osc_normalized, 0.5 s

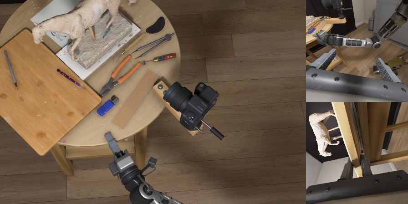R 673 -188 840, 95 -33 0, 0 0 -100, 20. L 328 80 939, 10 -90 -43, -95 4 -32, 110. Camera 299 119 2293, 22 -31 -92, -76 -64 4

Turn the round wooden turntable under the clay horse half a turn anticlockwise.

[-0.226, -0.526, 0.000, 0.001, 0.000, 0.375, 1.00, 0.000, 0.000, 0.000, 0.000, 0.000, 0.000, -1.00]
